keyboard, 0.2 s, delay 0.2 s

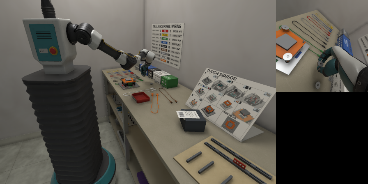R 53 437 1392, -1 100 -1, -39 0 92, 17, tips 15 31 124, 24 62 125, 6 63 125, -10 42 56, -22 42 51. Base. Camera 534, 0 41 91, 100 1 0

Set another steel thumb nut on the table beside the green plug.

> d11 f32 w7 e13 x15
